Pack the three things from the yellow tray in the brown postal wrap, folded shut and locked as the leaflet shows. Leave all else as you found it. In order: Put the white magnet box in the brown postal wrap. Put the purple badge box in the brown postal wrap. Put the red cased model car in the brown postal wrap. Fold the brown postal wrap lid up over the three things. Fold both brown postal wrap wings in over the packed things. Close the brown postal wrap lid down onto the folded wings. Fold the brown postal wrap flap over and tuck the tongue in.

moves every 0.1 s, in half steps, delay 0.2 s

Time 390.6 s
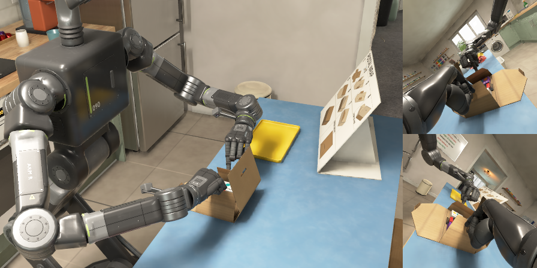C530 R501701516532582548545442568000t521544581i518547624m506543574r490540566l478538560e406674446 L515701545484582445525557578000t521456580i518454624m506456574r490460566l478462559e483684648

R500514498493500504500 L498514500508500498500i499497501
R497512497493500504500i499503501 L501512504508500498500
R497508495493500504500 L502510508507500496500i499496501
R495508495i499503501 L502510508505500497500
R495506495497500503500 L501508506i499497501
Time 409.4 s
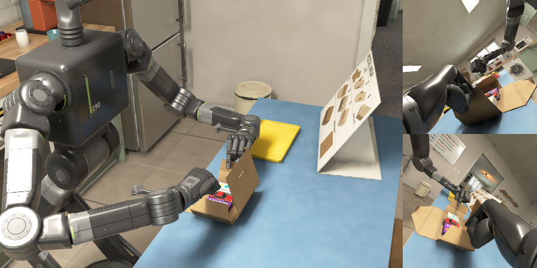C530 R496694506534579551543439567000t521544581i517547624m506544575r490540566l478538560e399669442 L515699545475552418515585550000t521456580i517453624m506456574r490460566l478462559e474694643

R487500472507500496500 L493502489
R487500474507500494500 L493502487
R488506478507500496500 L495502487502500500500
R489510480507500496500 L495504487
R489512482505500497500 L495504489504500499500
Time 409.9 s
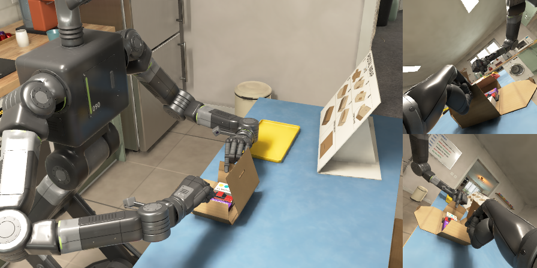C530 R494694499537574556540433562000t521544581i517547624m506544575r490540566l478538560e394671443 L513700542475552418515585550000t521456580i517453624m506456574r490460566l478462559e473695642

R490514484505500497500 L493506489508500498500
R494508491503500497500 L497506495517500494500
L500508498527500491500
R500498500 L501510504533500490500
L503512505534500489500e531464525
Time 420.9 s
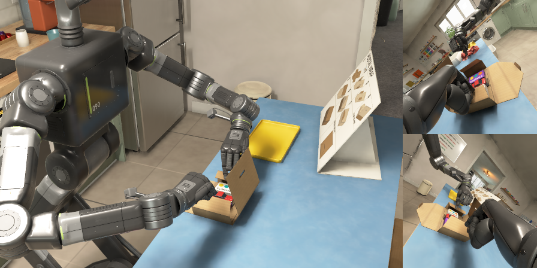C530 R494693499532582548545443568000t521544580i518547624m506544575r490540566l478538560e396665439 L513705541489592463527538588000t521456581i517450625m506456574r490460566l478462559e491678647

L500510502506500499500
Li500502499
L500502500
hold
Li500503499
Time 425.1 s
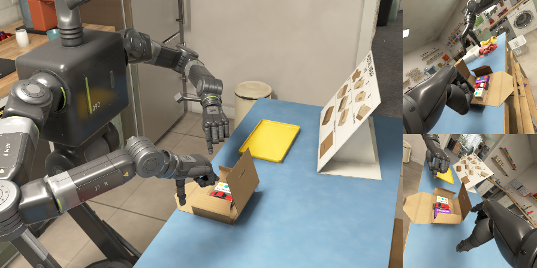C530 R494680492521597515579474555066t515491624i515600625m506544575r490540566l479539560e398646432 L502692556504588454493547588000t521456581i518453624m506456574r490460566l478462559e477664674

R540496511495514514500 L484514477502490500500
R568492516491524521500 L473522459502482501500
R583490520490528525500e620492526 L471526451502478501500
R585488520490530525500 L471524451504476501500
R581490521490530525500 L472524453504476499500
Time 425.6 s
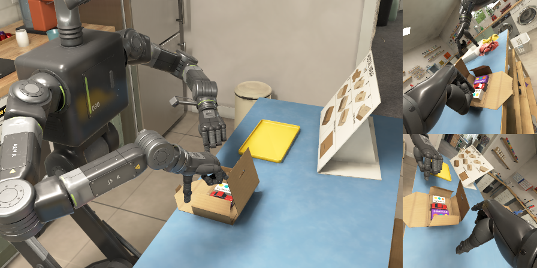C530 R500679493515598511585482549071t515488623i515604624m506544575r490540566l479539560e408647434 L499695552507589455487545588000t521456581i518453624m506456574r490460566l478462559e476671671

R580490521488530526500 L469524452504478499500
R580490521488530526500 L468526452502478500500
R578494522489528523500 L470526454502478500500
R570502524492524518500 L476532461502482500500
R556516525493516514500 L484542469504486499500
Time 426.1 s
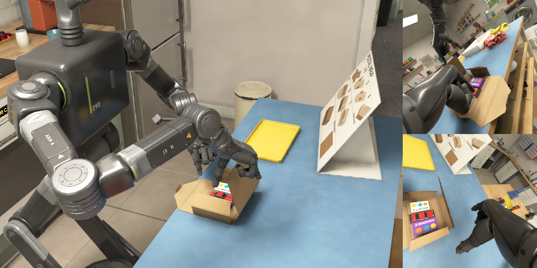C530 R517678497496600501596504529071t515488623i515604624m506544575r490540566l479539560e437642446 L493701542514590459472543586000t521456581i518453624m506456574r490460566l478462559e466693654

R540532527496508507500 L496556483
R522542530 L500558492
R497540530 L503546497
R478530528 L500528498
R463524524e484510485
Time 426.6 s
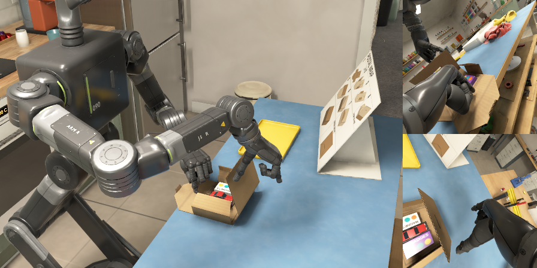C530 R532683504482598497597518514071t515488623i515604624m506544575r490540566l479539560e451641459 L490713534518591463461541582000t521456581i518453624m506456574r490460566l478462559e455701645

R456524521 Li499498501
R453526520
R457532519
R465540515t500499500
R472544511 Li500499500
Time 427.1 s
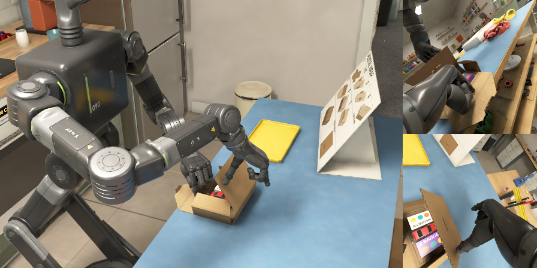C530 R524690511483599497598517514070t515488623i515604624m506544575r490540566l479539560e449645457 L490715534519591462462542582000t521456581i517453624m506456574r490460566l478462559e454701646

R481546507 Li499500500
R489542505t501498499 Li500499500
R494540501 L502510500i499498501
R496532501t501500500 Li500499500
R493526504 Li499498501
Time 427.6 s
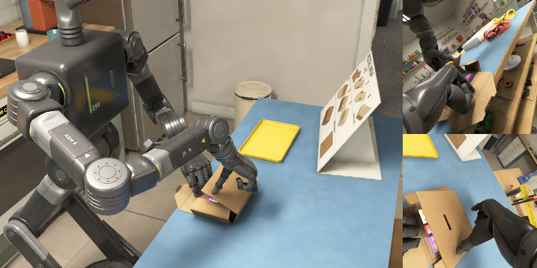C530 R517700513483598497597517514072t515487623i515604624m506544575r490540566l479539560e445651456 L490715534519591462462542582000t521456581i517453624m506456574r490460566l478462559e454701646

R489518505
R483510506t499503501 Li499497501
R479506507
R478502510
R479502507t500502501
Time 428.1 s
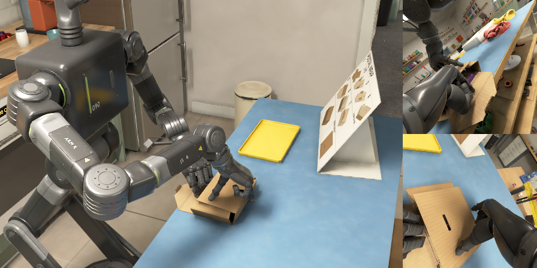C530 R515706514483598497597517514073t516486622i515604624m506544575r490540566l479539560e444654456 L490715534519591462462543582000t521456581i517453624m506456574r490460566l478462559e454701646

R486504501501500496500
R491508498502500493500t501501500
Rt501499499
Ri501500500
Lr501500500
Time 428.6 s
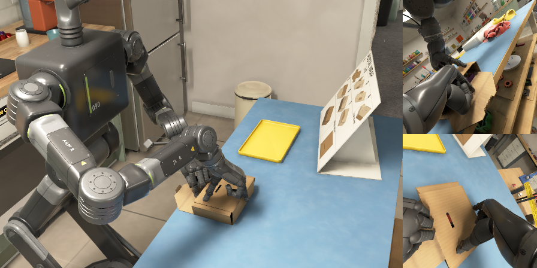C530 R511707516486599498598515514071t515489623i515606624m506544575r490540566l479539560e441656454 L490715534519590462462543582000t521456581i517452625m506456574r490460566l478462559e454701646

Rt500501501
hold
Rt499502501
Rt499502501
L500506500
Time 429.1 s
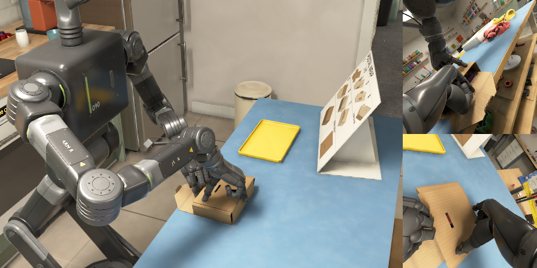C530 R511707516486599498598514514072t516487623i515605624m506544575r490540566l479539560e441656454 L490715534519591462462543582000t521456581i517452625m506456574r491460566l478462559e454701646

L489490505496508499500r499500500
Ri500502499 L471470516489516497500
L441462529480516493500
L416472544473508490500i500501500
Rt498503501i500503499 L406492546468502489500
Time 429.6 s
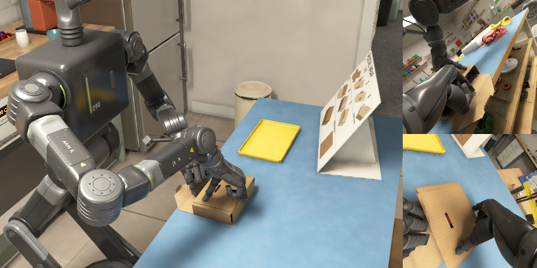C530 R511707516486599498598514514072t516487623i516604624m506544575r490540566l479539560e441656454 L487712535518588457468547582000t521456581i517451625m506456574r490460566l478462559e455699649

Rt498504501 L414506544468500489500i500501500
Ri500504499 L443526529473500490500
Ri500501500 L473546517475500492500i500501500
Ri500499500 L500550502482500492500
L513540495486500495500
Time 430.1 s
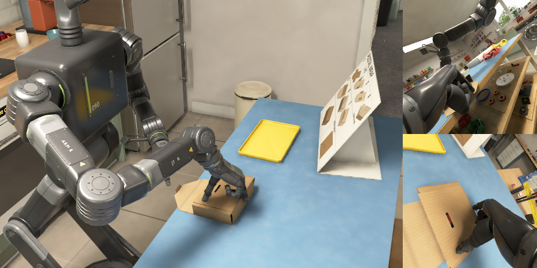C530 R510707516486599498598514514072t515488623i515607623m506544575r490540566l479539560e441656454 L468712544524573437475568569000t521456581i517452624m506456574r490460566l478462559e431692665

L524522488
L528510487
L530500486
L528494487
Ri500503499 L522482488
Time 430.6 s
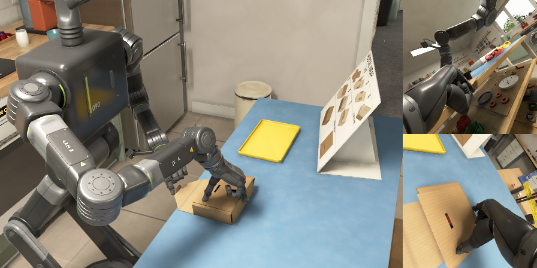C530 R511707516486599498598514514071t515487623i515604624m506544575r490540566l479539560e441656454 L473719542526567431477574563000t521456581i517452624m506456574r490460566l478462559e430694664

L516470492
L515464492i500498501
L515462492
L516462492i499496502
L518462491i499494502
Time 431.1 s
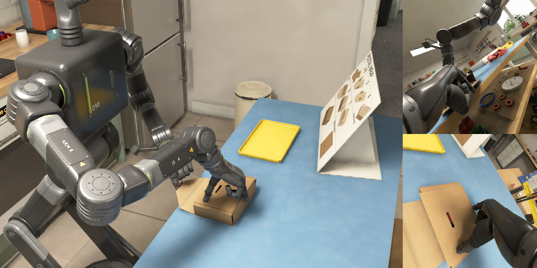C530 R511707516486599498598514514071t514489623i515607623m506544575r490540566l479539560e441656454 L477714540526567431477574563000t521456581i518456623m506456574r490460566l478462559e435694663

Rt501501500i501500500 L520466489
L524466488i499495502
Ri501499501 L526470487i499496502
Rt501502500 L528472487i499495501
Rt502503501 L527476485i499495501
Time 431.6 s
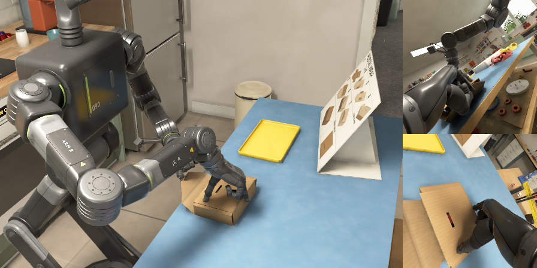C530 R511707516486599498598514514071t514489623i515607623m506544575r490540566l479539560e441656454 L481706539526567431477574563000t521456581i518454624m506456574r490460566l478462559e441695662

Rt502502500 L529476484
Rt502503501i501499501 L531480484i499494502
L531482484502500500500i499493502
Rt502503501 L531484484504500501500
Ri501498501 L533486484505500503500i499496501
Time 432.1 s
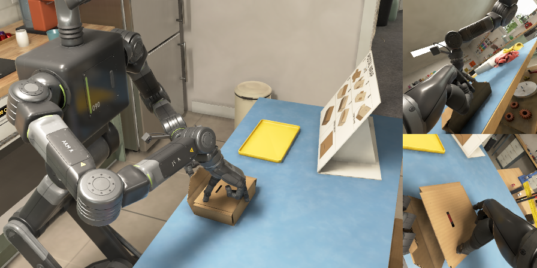C530 R511707516486599498598514514071t515489622i515607623m506544575r490540566l479539560e441656454 L488700535526568431477574563000t521456581i517452625m506456574r490460566l478462559e450696658

L533490484507500502500
Ri501498501 L532496486509500502500
L528498487511500503500
L528502487511500503500i499496501
L526506487
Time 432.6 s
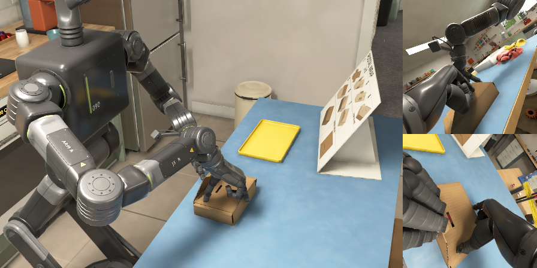C530 R511707515486599498598514514071t515489623i515607623m506544575r490540566l479539560e441656454 L496698531524572435475570567000t521456581i517452625m506456574r490460566l478462559e461695654

Ri501496501 L524510490
L519512493
L514514497
Ri501496502 L504512499i499494502
Ri501495502 L497510503
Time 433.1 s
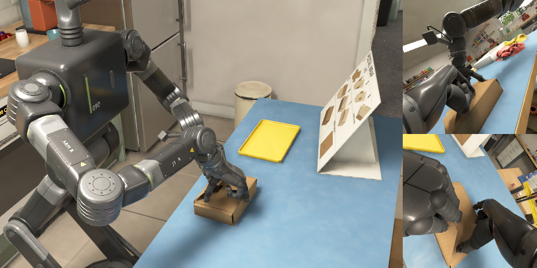C530 R511707515486599498598514514070t515490623i515606623m506544575r490540566l479539560e441656454 L501700529523575438475567570000t521456581i517453624m506456574r490460566l478462559e467693651

Ri501496502 L491506504
L488504503i499498500
L488504503
L488504503i500502499
L490504502i500503499
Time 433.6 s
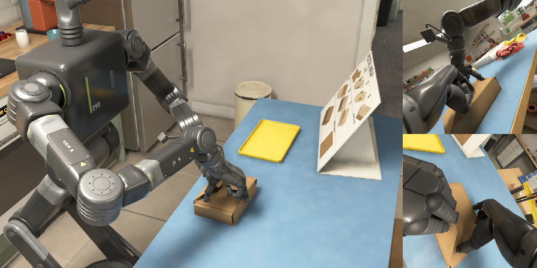C530 R511707516486599498598514514070t516490623i515606624m506544575r490540566l479539560e441656454 L500701530524574438475567570000t521456581i516447626m506456574r490460566l478462559e466694652

Rt501503501 L490504502i500504499
L494506501i500505499
Li501505499
Rt501504501 L501504498i501505498
L505504497i500504499
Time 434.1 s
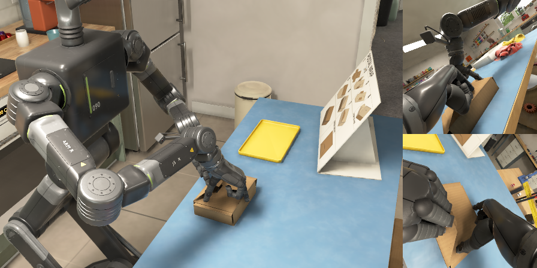C530 R511707516486599498598514514070t516489623i515606624m506544575r490540566l479539560e441656454 L498702530524574437475567570000t521456581i516447626m506456574r490460566l478462559e464694653

L509504496
L511502495i501505498
L511502495i501504498
Rt501504501 L511504495i500504499
L511506495i500503499
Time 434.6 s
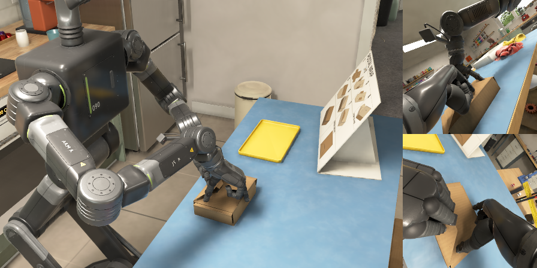C530 R511707515486599498598514514070t516490623i515606624m506544575r490540566l479539560e441656454 L500702530523574437475567570000t521456581i517452624m506456574r490460566l478462559e465694652

Rt500504501 L511504495
L511504495i500503499
Ri501495502 L511504495i500501500
L507506496
L506510499i499497501
